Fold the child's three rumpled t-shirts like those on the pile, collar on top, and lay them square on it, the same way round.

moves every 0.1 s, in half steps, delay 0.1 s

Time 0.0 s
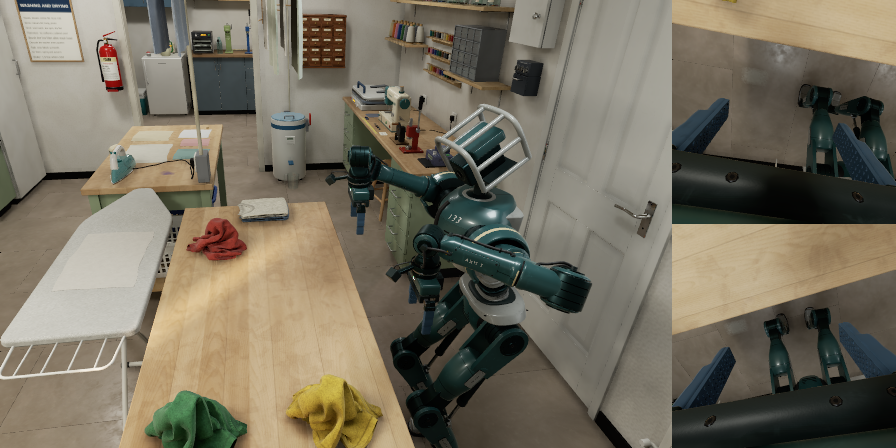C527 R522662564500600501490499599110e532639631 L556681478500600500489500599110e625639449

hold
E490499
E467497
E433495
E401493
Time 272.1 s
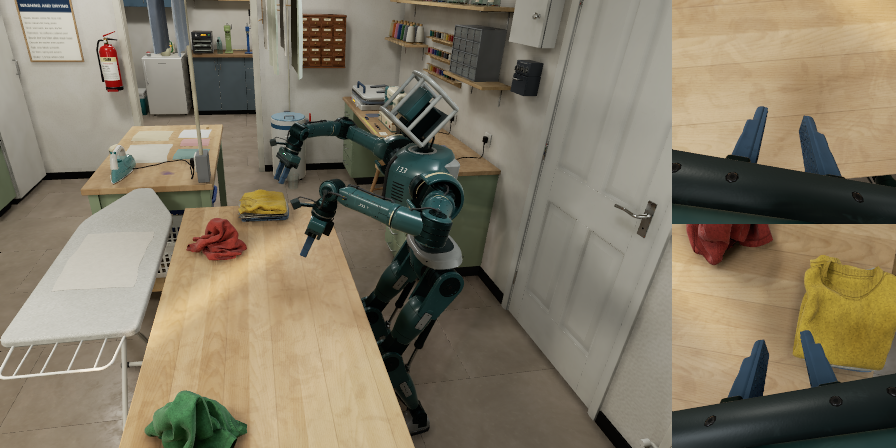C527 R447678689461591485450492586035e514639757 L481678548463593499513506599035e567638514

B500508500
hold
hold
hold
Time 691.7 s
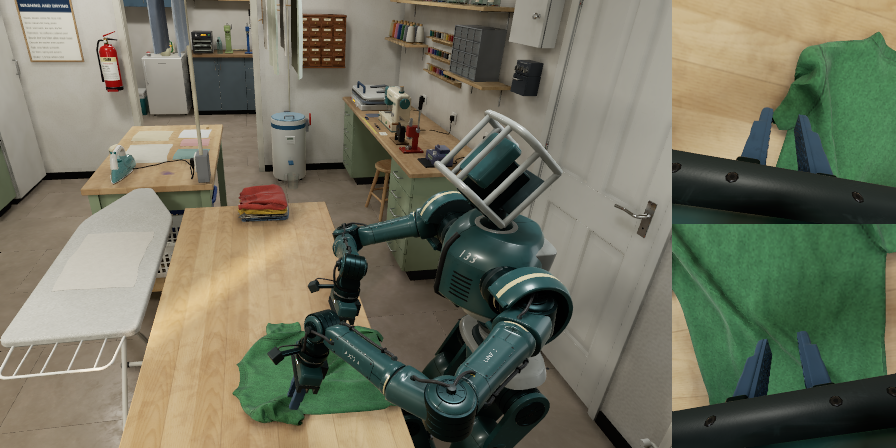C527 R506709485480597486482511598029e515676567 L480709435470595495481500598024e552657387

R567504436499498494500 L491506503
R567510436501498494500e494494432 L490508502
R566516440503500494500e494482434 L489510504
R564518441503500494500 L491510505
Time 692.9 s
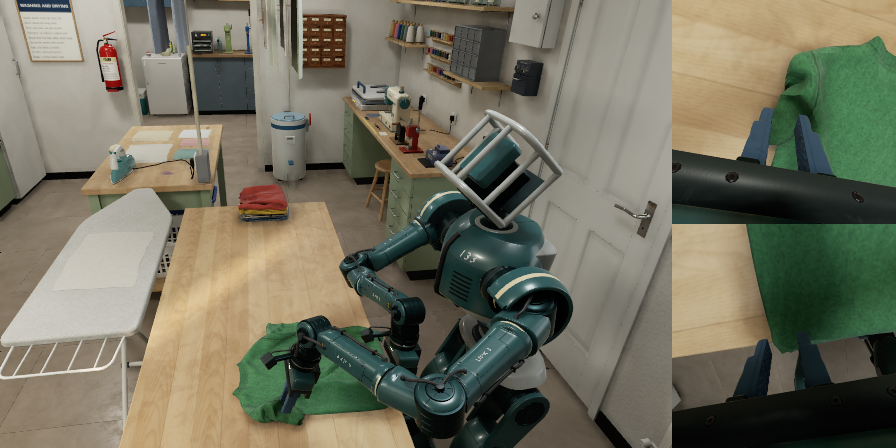C527 R542718453491599490482508598029e520680528 L476715438470595495481500598024e549660391

R502500498500500500500 L500500500
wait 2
R498504500 L500504500
R496510501502500500500 L500512500
R493518503 L500522498
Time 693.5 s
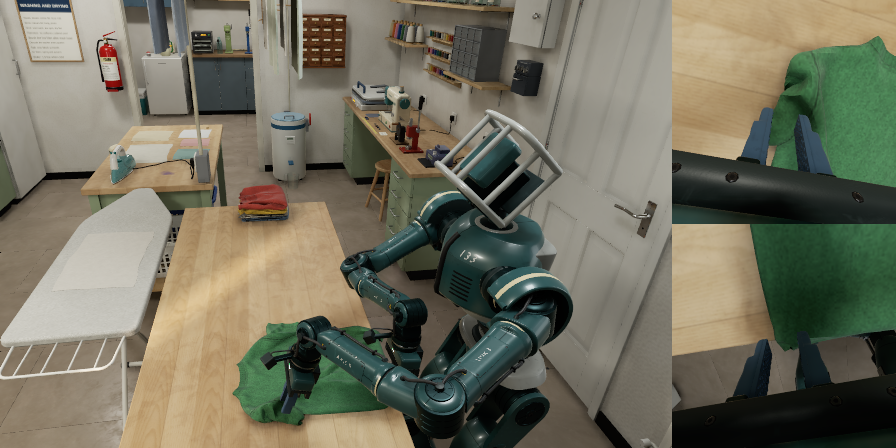C527 R543718453491599490482508598029e521680527 L476715438470595495481500598024e549660391

R491524503502500500500 L501530496
R491530505504500501500 L501532496
R493530505e499502504 L501532496
R495522503502500500500 L500524500
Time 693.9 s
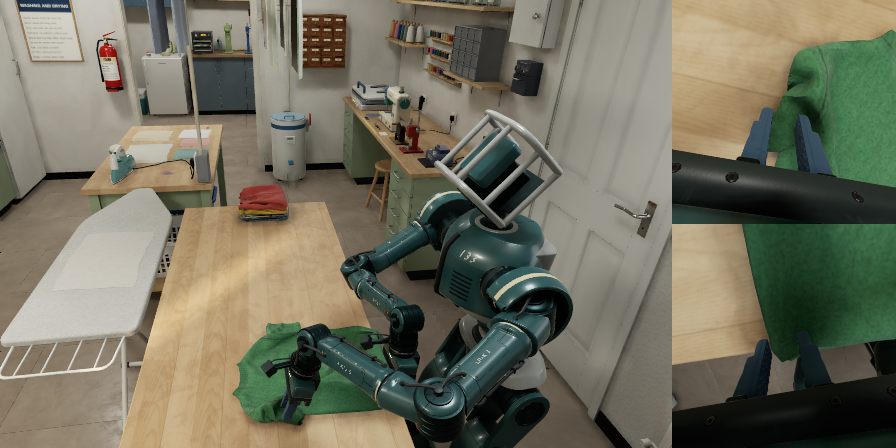C527 R541723453491599492482506598029e521681528 L476721437470595495481500598024e549663391

R497512504502500500500 L502514502
R500506502 L502506502
hold
hold
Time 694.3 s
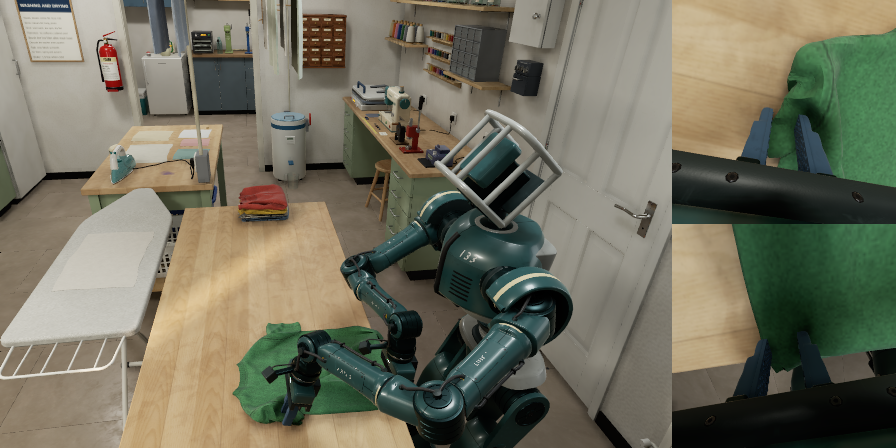C527 R540726454491599494482504598029e521682528 L476724437470595495481500598024e549665391

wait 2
R500502498 L498502500
R500504498 L498504500
R500506500 L498506500
R500506500 L498506500
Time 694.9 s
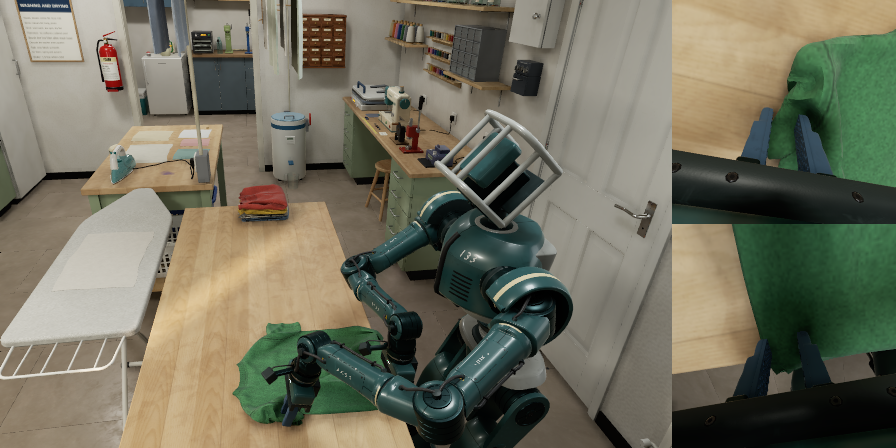C527 R540727454491599494482504598029e521682528 L476725437470595495481500598024e549665392

R498506500 L498506500498500500497
R498506500 L498508500498500500490
hold
L501506496500500498509
